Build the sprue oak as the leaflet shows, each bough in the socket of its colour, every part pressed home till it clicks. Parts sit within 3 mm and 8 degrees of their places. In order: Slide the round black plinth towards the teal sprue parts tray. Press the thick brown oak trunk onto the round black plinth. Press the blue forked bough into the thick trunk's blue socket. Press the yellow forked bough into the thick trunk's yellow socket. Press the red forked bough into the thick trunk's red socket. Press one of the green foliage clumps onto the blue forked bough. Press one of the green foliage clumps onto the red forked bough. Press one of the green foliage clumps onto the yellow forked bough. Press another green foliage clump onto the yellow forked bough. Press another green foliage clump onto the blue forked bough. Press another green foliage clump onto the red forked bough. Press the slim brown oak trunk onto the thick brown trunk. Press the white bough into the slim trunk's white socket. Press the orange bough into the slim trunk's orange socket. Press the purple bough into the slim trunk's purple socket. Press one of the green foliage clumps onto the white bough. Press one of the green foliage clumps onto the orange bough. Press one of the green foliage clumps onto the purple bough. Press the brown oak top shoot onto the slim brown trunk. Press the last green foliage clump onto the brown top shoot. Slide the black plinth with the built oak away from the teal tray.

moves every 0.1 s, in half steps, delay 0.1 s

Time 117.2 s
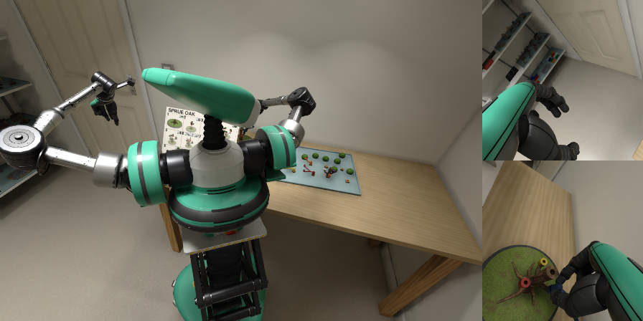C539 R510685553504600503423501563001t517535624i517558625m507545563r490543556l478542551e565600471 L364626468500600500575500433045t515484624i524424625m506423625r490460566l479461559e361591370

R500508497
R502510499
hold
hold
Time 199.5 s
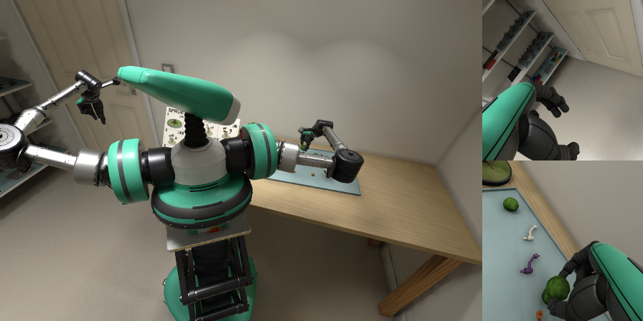C539 R589681508501600500477500597019t515523625i515570626m507545565r490542558l478541553e593625400 L349626470499600500575500434045t515484624i524424625m506423625r490460566l479461559e347592371

R375476551501458502500
R376478549501458502500
R376478549500458500500
R375476551500460500500
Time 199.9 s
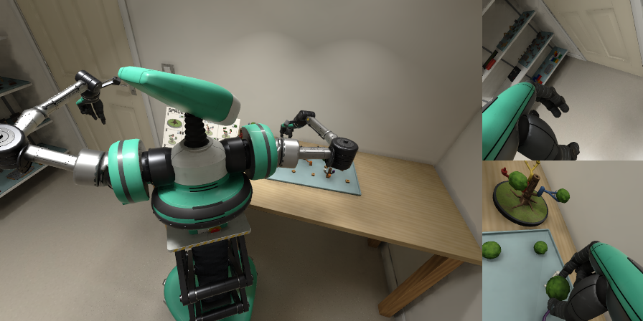C539 R563676518500600500449500586019t515523625i515570626m507545565r490542558l478541553e594622414 L349625470499600500575500434045t515484624i524424625m506423625r490460566l479461559e347592371

R377476553501460502500
R377476553501460502500
R378478552500460500500
R377478553500460500500e453476605
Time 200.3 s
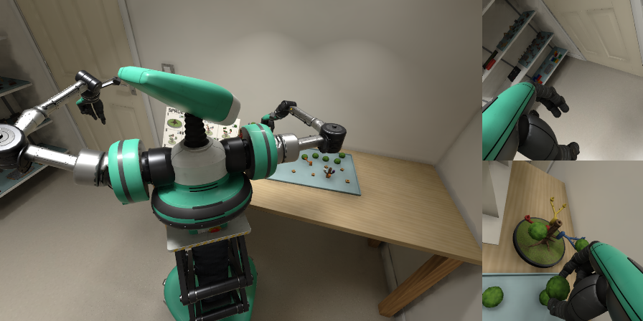C539 R535671530501600500424500565019t515523625i515570626m507545565r490542558l478541553e588618440 L349625470499600500575500434045t515484624i524424625m506423625r490460566l479461559e347592371

R377476553501460502500
R377474553501462502500
R377480550500464500500
R377482550501464502500m500500501
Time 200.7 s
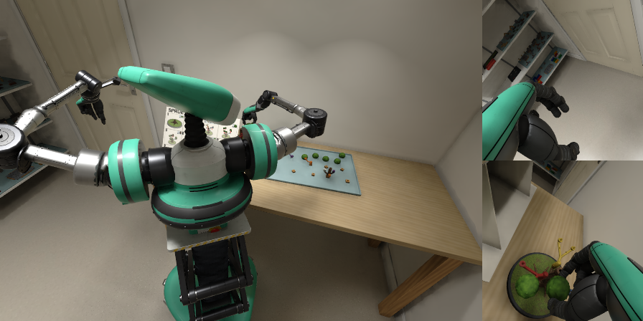C539 R512667539500600500411500545019t515523625i515570626m507545565r490542558l478541553e578614456 L349625470499600500575500434045t515484624i524424625m506423625r490460566l479461559e347592371

R380488551501466502500
R394504542503472500500
R415520534503478500500
R449532519503484500500
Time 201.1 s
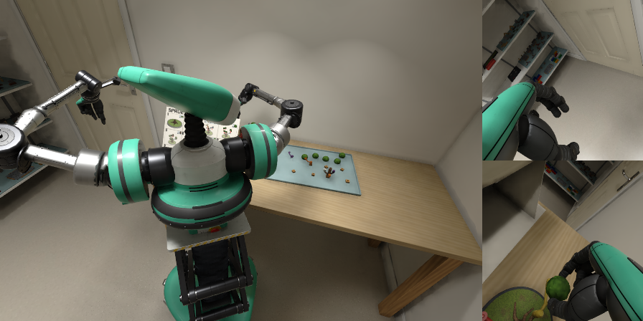C539 R489666549500600500403500524019t515523625i515570626m507545566r490542558l478541553e557614473 L349626470499600500575500434045t515484624i524424625m506423625r490460566l479461559e347592371

R478536507500490500500
R497524502
Rt500504499i500495499r500500501l501500501
R500500500m500499501l501499501
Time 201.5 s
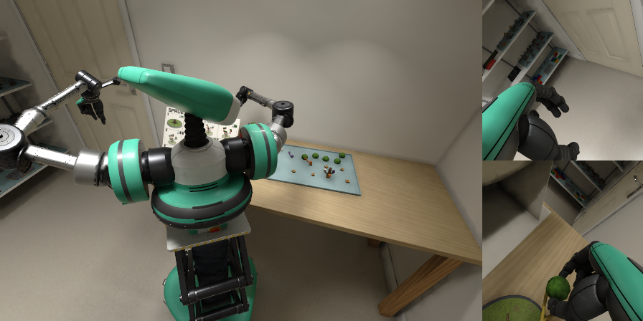C539 R484672551500600500402500518019t515523625i515570626m507545566r490542559l478541553e549617477 L349625470499600500575500434045t515484624i524424625m506423625r490460566l479461559e347592371

Rr500500501l501499501
Rm500500501r500500501
hold
Rt501506499i501494498
R500504500t501507499r500500499
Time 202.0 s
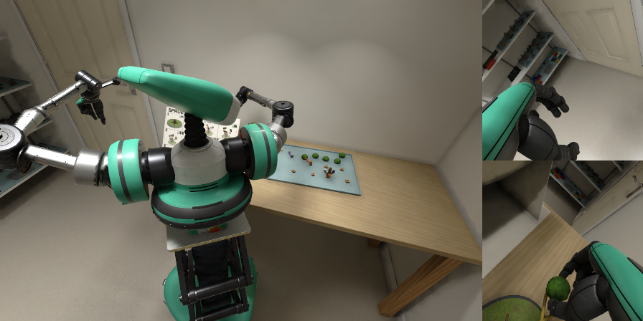C539 R484672551500600500402500518019t515522624i515570626m507544567r490542560l479540554e549617477 L349625470500600500575500434045t515484624i524424625m506423625r490460566l479461559e347592371

R500508500500500497500i501494499m500500499l500501499
R500510500t500507499
R500510500m500500498r500501499
R500510500
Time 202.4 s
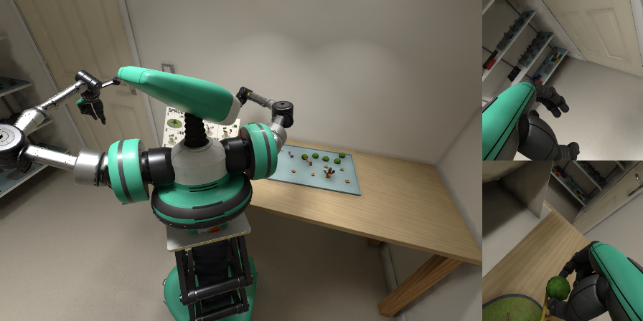C539 R484674551501600500402501518019t516523624i515570625m507544567r490541559l479541553e548617477 L349625470500600500575500434045t515484624i524424625m506423625r490460566l479461559e347592371

R500510500
R500510500
R500510500
R500510500
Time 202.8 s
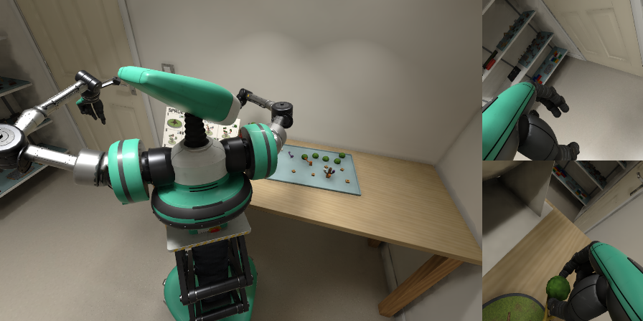C539 R484676551501600500402501518019t516523624i515570625m507544565r490542559l478541553e548619477 L349625470500600500575500434045t515484624i524424625m506423625r490460566l479461559e347592371

R500508500
Rt500507499i501493499r500500499
Rt500509498i501491498m500500499l500500499
Rt500511498i501490498m500501498r500501498
R500506500t500512497i501489497l500501498
R500504500t501515497i502487497
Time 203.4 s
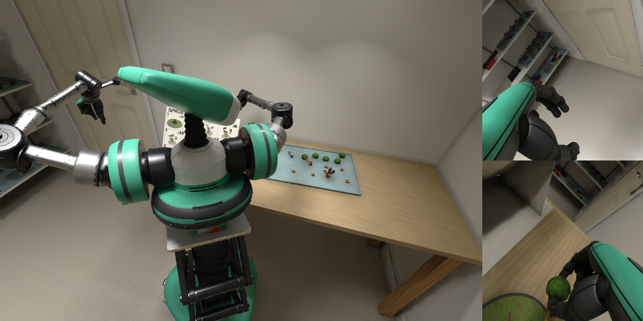C539 R484677551501600500402501518019t515522624i515568625m507545564r490543557l478541552e548619477 L349625470500600500575500434045t515484624i524424625m506423625r490460566l479461559e347592371

R500500500r500500499
R500498500
Rm500500499
Rt500511498i501491498
Rt500507499i501495499
Rm500500501r500500501l501499501
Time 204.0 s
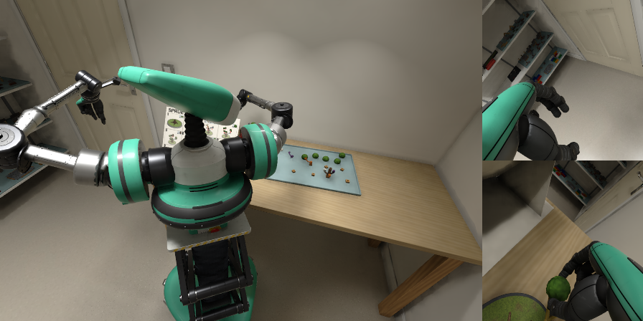C539 R484677551501600500402501518019t515522624i515569625m507545562r490543556l478542551e548619477 L349625470500600500575500434045t515484624i524424625m506423625r490460566l479461559e347592371

Rm500499502
hold
hold
R500498500
hold
hold
R499498498
hold
hold
R500498500
R500496500
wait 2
Rt501509498i501493498
Rt501511498i501491498
Rt501512498i501490498m500501499r500500499l500501500
Rt501513497i501489497l500501499
Rt501511498i501491498
R499498498t500503499i500497499m500499500l500499500
